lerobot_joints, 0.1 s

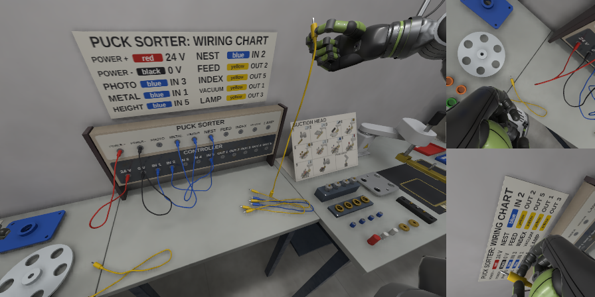R joints 123 83 -81 93 132 -55 96, 457 -334 609, 28 94 19, 86 -15 -50, 1, tips 17 33 107, 19 53 110, 6 45 62, -10 44 56, -22 42 51. L joints 55 91 -30 116 119 -89 105, 349 298 327, -4 -87 -49, -37 -44 82, 14, tips 17 -26 106, 17 -68 108, 7 -44 74, -10 -40 66, -21 -39 59. Torso joints 474. Base. Head -17 36. Camera 105 -26 609, 77 -24 -59, -29 -96 0
{"right_j1.pos": 122.7, "right_j2.pos": 82.6, "right_j3.pos": -81.0, "right_j4.pos": 93.4, "right_j5.pos": 132.4, "right_j6.pos": -55.5, "right_j7.pos": 95.9, "right_grip.pos": 1, "right_thumb_x.pos": 17.4, "right_thumb_y.pos": 33.4, "right_thumb_z.pos": 107.3, "right_index_x.pos": 18.8, "right_index_y.pos": 53.3, "right_index_z.pos": 109.6, "right_middle_x.pos": 6.1, "right_middle_y.pos": 44.9, "right_middle_z.pos": 62.4, "right_ring_x.pos": -10.1, "right_ring_y.pos": 43.5, "right_ring_z.pos": 55.5, "right_little_x.pos": -21.9, "right_little_y.pos": 42.0, "right_little_z.pos": 50.7, "left_j1.pos": 54.6, "left_j2.pos": 90.5, "left_j3.pos": -30.1, "left_j4.pos": 116.5, "left_j5.pos": 118.6, "left_j6.pos": -88.9, "left_j7.pos": 104.7, "left_grip.pos": 15, "left_thumb_x.pos": 17.1, "left_thumb_y.pos": -26.5, "left_thumb_z.pos": 106.5, "left_index_x.pos": 17.3, "left_index_y.pos": -67.5, "left_index_z.pos": 108.0, "left_middle_x.pos": 6.6, "left_middle_y.pos": -43.6, "left_middle_z.pos": 73.7, "left_ring_x.pos": -9.6, "left_ring_y.pos": -40.1, "left_ring_z.pos": 65.9, "left_little_x.pos": -21.1, "left_little_y.pos": -39.2, "left_little_z.pos": 59.3, "t1.pos": 473.9, "forward.pos": 0.0, "left.pos": 0.0, "turn_left.pos": 0.0, "pan.pos": -17.0, "tilt.pos": 35.9}

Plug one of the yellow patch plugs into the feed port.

{"right_j1.pos": 122.7, "right_j2.pos": 82.6, "right_j3.pos": -81.0, "right_j4.pos": 93.4, "right_j5.pos": 132.4, "right_j6.pos": -55.5, "right_j7.pos": 95.9, "right_grip.pos": 0, "right_thumb_x.pos": 18.4, "right_thumb_y.pos": 49.5, "right_thumb_z.pos": 98.2, "right_index_x.pos": 23.7, "right_index_y.pos": 32.4, "right_index_z.pos": 91.2, "right_middle_x.pos": 6.1, "right_middle_y.pos": 45.0, "right_middle_z.pos": 62.5, "right_ring_x.pos": -10.3, "right_ring_y.pos": 43.4, "right_ring_z.pos": 55.6, "right_little_x.pos": -21.5, "right_little_y.pos": 42.0, "right_little_z.pos": 50.8, "left_j1.pos": 54.6, "left_j2.pos": 90.5, "left_j3.pos": -30.1, "left_j4.pos": 116.5, "left_j5.pos": 118.6, "left_j6.pos": -88.9, "left_j7.pos": 104.7, "left_grip.pos": 15, "left_thumb_x.pos": 17.1, "left_thumb_y.pos": -26.4, "left_thumb_z.pos": 106.0, "left_index_x.pos": 17.2, "left_index_y.pos": -67.8, "left_index_z.pos": 108.2, "left_middle_x.pos": 6.6, "left_middle_y.pos": -43.6, "left_middle_z.pos": 73.8, "left_ring_x.pos": -9.7, "left_ring_y.pos": -40.3, "left_ring_z.pos": 65.3, "left_little_x.pos": -20.8, "left_little_y.pos": -39.0, "left_little_z.pos": 58.9, "t1.pos": 473.9, "forward.pos": -0.1, "left.pos": 0.0, "turn_left.pos": 0.0, "pan.pos": -17.0, "tilt.pos": 35.9}
